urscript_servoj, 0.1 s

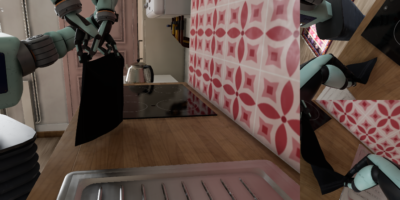R joints 137 20 -87 75 -92 83 -151, 409 175 251, -18 -11 -98, 82 53 -21, 0, tips 8 34 103, 14 42 104, 5 38 52. L joints 100 116 -62 129 156 -102 -63, 347 347 240, 60 25 -76, 43 69 58, 0, tips 8 -35 104, 15 -40 105, 5 -38 53. Torso joints 233. Camera 955 -233 323, -60 75 -27, 78 62 0
servoj([2.3968, 0.3406, -1.5243, 1.3143, -1.6105, 1.4484, -2.6424]) # right
rq_move(255) # right
set_thumb([0.008, 0.034, 0.103]) # right
set_index([0.014, 0.042, 0.104]) # right
set_middle([0.005, 0.038, 0.052]) # right
servoj([1.7420, 2.0261, -1.0874, 2.2468, 2.7288, -1.7818, -1.0999]) # left
rq_move(255) # left
set_thumb([0.008, -0.035, 0.104]) # left
set_index([0.015, -0.040, 0.105]) # left
set_middle([0.005, -0.038, 0.053]) # left
set_torso([0.233])

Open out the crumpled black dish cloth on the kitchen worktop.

servoj([2.4055, 0.3478, -1.5202, 1.3284, -1.5972, 1.4722, -2.6394]) # right
set_thumb([0.015, 0.056, 0.093]) # right
set_index([0.018, 0.023, 0.094]) # right
servoj([1.7459, 2.0396, -1.0756, 2.2652, 2.7510, -1.7897, -1.0853]) # left
set_thumb([0.014, -0.050, 0.098]) # left
set_index([0.017, -0.026, 0.098]) # left
